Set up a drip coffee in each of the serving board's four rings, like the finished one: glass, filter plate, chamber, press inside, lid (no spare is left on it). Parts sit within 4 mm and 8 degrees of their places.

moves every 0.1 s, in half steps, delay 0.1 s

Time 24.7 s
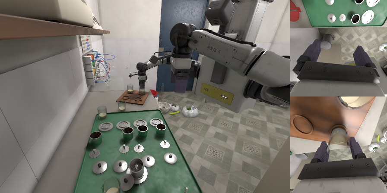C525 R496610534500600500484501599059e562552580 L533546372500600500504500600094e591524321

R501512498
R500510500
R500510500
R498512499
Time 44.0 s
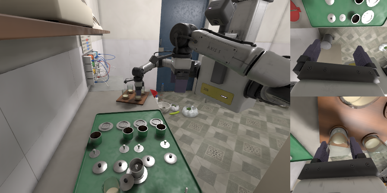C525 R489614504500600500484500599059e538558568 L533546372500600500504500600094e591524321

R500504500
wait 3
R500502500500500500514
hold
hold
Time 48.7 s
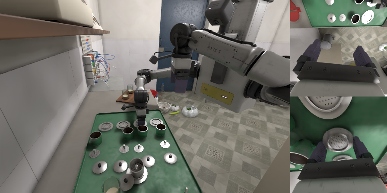C525 R496627422500600500484500599076e501575503 L533546372500600500504500600094e591524321

hold
hold
R502500501500500500482
hold
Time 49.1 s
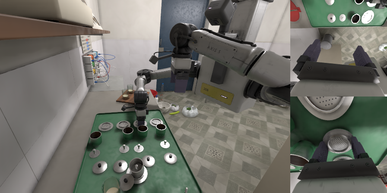C525 R496627422500600500484500599063e501576503 L533546372500600500504500600094e591524321

hold
hold
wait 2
R497484507
R494466517
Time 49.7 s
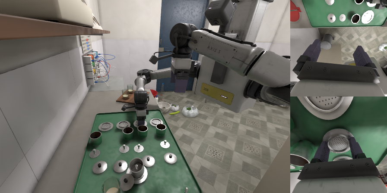C525 R497627422500600500484500599059e501576503 L533546372500600500504500600094e591524321

R491456535
R489456554
R484458574
R482460588
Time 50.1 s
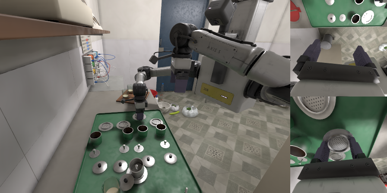C525 R494618431500600499484501599059e501571511 L533546372500600500504500600094e591524321

R481464597
R479470600
R478474602
R477474604
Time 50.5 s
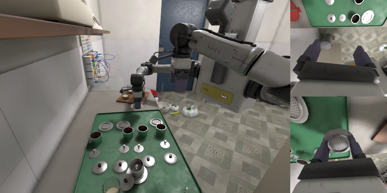C525 R490610452500600499483501599059e507566529 L533546372500600500504500600094e591524321

R477474606
R478476608
R478480607
R480482603
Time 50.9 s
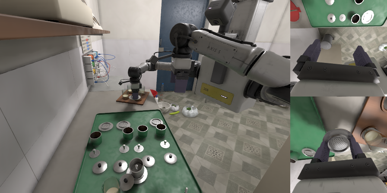C525 R484605476500600499484501599059e517562548 L533546372500600500504500600094e591524321

R479482600
R479480600
R478480602
R478484602
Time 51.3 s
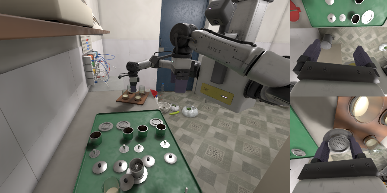C525 R479601498500600499483501599059e528559561 L533546372500600500504500600094e591524321

R477486604
R477486604
R479488605
R479494605
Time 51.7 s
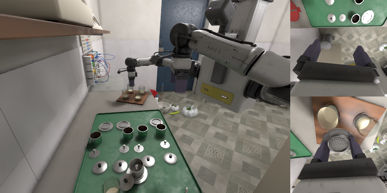C525 R474597521500600499483501599059e538556568 L533546372500600500504500600094e591524321

R479502591
R482510575
R488518545
R496522524
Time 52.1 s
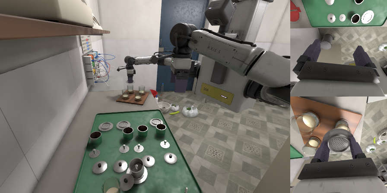C525 R470598539500600499484501599059e544554572 L533546372500600500504500600094e591524321

R499518508
R499512502
R501506498
hold
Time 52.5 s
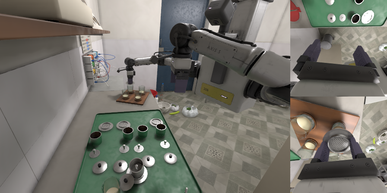C525 R470602541500600500484500599059e545554572 L533546372500600500504500600094e591524321

R500500500
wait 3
R500502500
R501508498
R501510498
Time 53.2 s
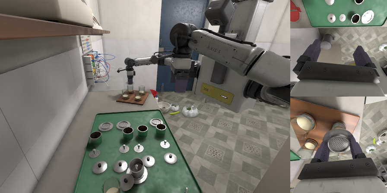C525 R470602541500600500484500599059e545554572 L533546372500600500504500600094e591524321

R500510500
R500510500
R500510500
R500508500
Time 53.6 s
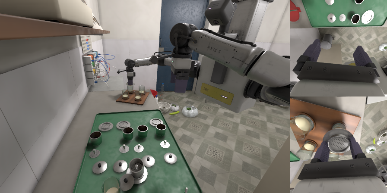C525 R470604541500600500484500599059e545555572 L533546372500600500504500600094e591524321

R500510500
R499510502
R499510502
R500508500
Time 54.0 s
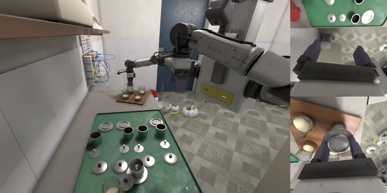C525 R470607541500600500484500599059e544555572 L533546372500600500504500600094e591524321

hold
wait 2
R500504500500500500514
R500502500500500500513
hold
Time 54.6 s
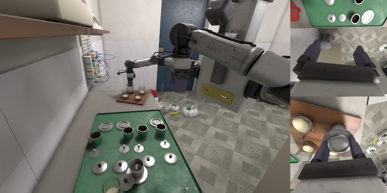C525 R469607541500600500484500599059e544555572 L533546372500600500504500600094e591524321

hold
hold
R500500500
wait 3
R500480500
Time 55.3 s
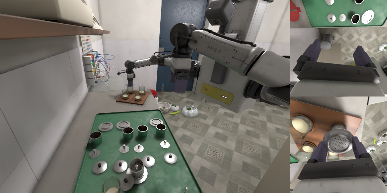C525 R470608541500600500484500599072e544555572 L533546372500600500504500600094e591524321

R502462496
R508456486
R514460473
R520468456
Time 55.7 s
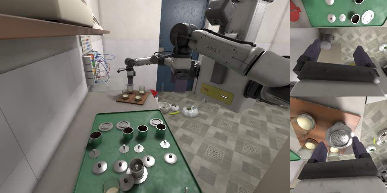C525 R470601540500600500484500599072e545554573 L533546372500600500504500600094e591524321

R524476441500500500504
R532484424
R537490413
R540498406
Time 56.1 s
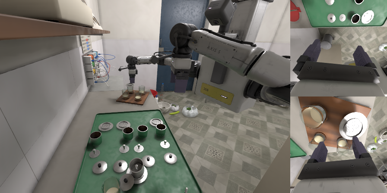C525 R476595527500600500484500599072e544554572 L533546372500600500504500600094e591524321

R544502402
R544508402
R544512402e461506474 Le500502500
R543514401
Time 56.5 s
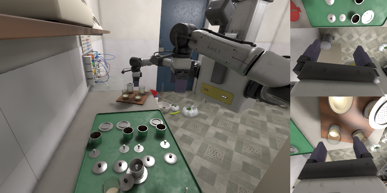C525 R486596506500600500484500599076e538556568 L533546372500600500504500600094e591524321

R543514399
R543518401
R543518401
R543522399
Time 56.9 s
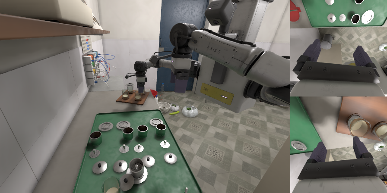C525 R495599485500600500484500599076e527558559 L533546372500600500504500600094e591524321

R544526397
R543524399
R543522401e444516415
R543524401e447516408
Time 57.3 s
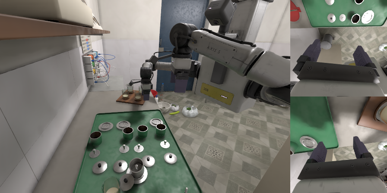C525 R505604463500600500484500599076e514562544 L533546372500600500504500600094e591524321

R542526403e453522400
R542530403e459526401
R543534405
R537536418
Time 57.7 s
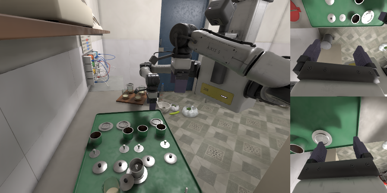C525 R515610441500600500484500599076e504567522 L533546372500600500504500600094e591524321

R532538433
R521534459
R511530481
R502522495
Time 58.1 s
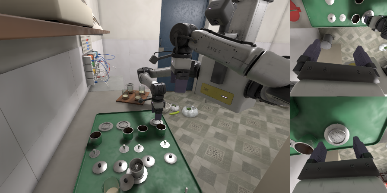C525 R522618427500600500484500599076e501573506 L533546372500600500504500600094e591524321

R500512500
R499504502
hold
hold
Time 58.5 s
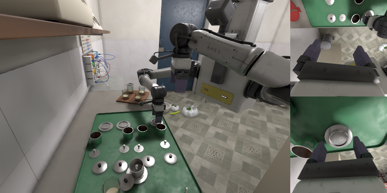C525 R522621426500600500484500599076e501575505 L533546372500600500504500600094e591524321

hold
hold
R500510500
R500522500
R500528500
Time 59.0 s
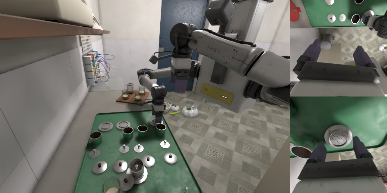C525 R522622426500600500484500599076e501575505 L533546372500600500504500600094e591524321

R501524498500500500491
R501516498
R500508500
R500504500
